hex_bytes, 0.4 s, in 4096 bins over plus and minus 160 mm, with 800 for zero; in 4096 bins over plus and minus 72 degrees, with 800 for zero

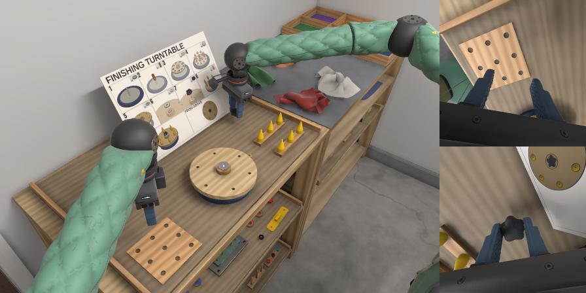R 57 700 963, 0 100 1, -54 -1 84, 32. L -163 628 481, -1 100 -1, -28 0 96, 55. Camera 761, 0 67 74, 100 0 0

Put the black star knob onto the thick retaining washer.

AE94D36C07FD800671CAF8027FE8018008008007FA
